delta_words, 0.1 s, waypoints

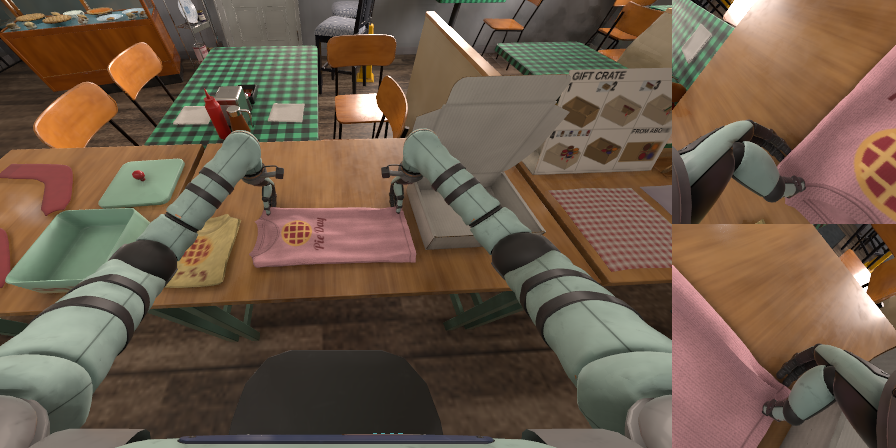R 177 515 418, 1 87 -50, -2 50 87, 31, tips 13 17 104, 18 61 105, 4 60 105. L -193 515 412, 2 87 -50, 2 -50 -87, 32, tips 13 -17 104, 18 -61 105, 4 -62 105. Base. Head 0 47. Camera 542, 0 82 57, 100 0 0

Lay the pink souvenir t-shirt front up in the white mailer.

R up 2 away 4 tipaway 1 ccw 1 open 6t500497500i499502500m500504500 L up 2 away 5 tipaway 2 open 5t500502500i499497499m500498500 B500501500
